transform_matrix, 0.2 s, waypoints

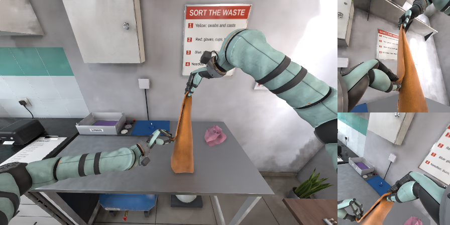R 521 -62 447, 0 40 -92, 96 24 10, 0, tips 11 31 106, 18 42 105, 5 43 107. L 494 -1 240, 26 -88 -39, -76 7 -65, 0, tips 12 -31 105, 16 -41 105, 2 -43 107. Base. Head 1 27. Camera 111 2 596, 87 2 -50, 2 -100 0
right matrix: -0.266 0.964 -0.003 0.521 0.885 0.245 0.397 -0.062 0.384 0.103 -0.918 0.447; gripper: 0.000; thumb: 0.011 0.031 0.106; index: 0.018 0.042 0.105; middle: 0.005 0.043 0.107
left matrix: -0.598 -0.758 0.259 0.494 -0.467 0.067 -0.882 -0.001 0.651 -0.648 -0.395 0.240; gripper: 0.000; thumb: 0.012 -0.031 0.105; index: 0.016 -0.041 0.105; middle: 0.002 -0.043 0.107
base: 0.000 0.000 0.000
head: 0.025 0.473

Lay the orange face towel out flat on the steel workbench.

right matrix: -0.266 0.964 -0.003 0.521 0.884 0.245 0.398 -0.062 0.384 0.103 -0.918 0.447; thumb: 0.015 0.056 0.097; index: 0.017 0.028 0.099; middle: 0.004 0.034 0.102
left matrix: -0.616 -0.747 0.250 0.494 -0.468 0.092 -0.879 0.002 0.633 -0.659 -0.406 0.241; thumb: 0.014 -0.053 0.096; index: 0.016 -0.028 0.099; middle: 0.004 -0.034 0.102
head: 0.027 0.474
